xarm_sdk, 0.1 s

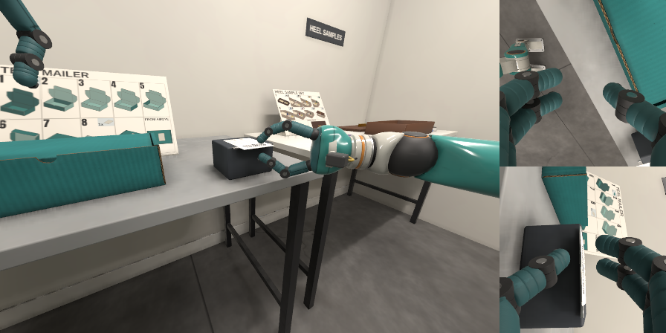R 516 -33 77, 26 96 -1, 0 1 100, 22, tips 0 -20 145, 12 19 147, -12 19 147. L 387 270 192, 0 1 -100, 100 0 0, 35, tips 0 26 145, 12 -25 147, -12 -26 146. Base. Head 0 19. Camera 189 0 150, 95 0 -33, 0 -100 0
right.set_servo_cartesian([516.4, -32.5, 76.9, 90.7, 0.3, 164.7])
right.set_gripper_position(147)
right.move_thumb(0.0, -19.8, 145.2)
right.move_index(11.5, 18.9, 146.7)
right.move_middle(-11.5, 19.3, 146.9)
left.set_servo_cartesian([386.6, 269.8, 191.6, -179.8, -0.5, 90.3])
left.set_gripper_position(234)
left.move_thumb(0.0, 26.4, 145.4)
left.move_index(11.5, -25.3, 146.7)
left.move_middle(-11.5, -25.6, 146.5)
base.move(0.0, 0.0, 0.0)
head.move(0.0, 19.0)

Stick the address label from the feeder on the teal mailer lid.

right.set_servo_cartesian([532.4, -22.5, 76.9, 90.5, 0.5, 164.5])
right.set_gripper_position(151)
right.move_thumb(0.0, -20.6, 145.5)
right.move_index(11.5, 19.2, 146.8)
right.move_middle(-11.5, 19.3, 147.0)
left.set_servo_cartesian([386.7, 269.9, 191.4, -179.8, -0.5, 90.2])
left.set_gripper_position(237)
left.move_thumb(0.0, 26.8, 145.1)
left.move_index(11.5, -25.0, 146.3)
left.move_middle(-11.5, -25.7, 146.4)
head.move(0.1, 19.0)
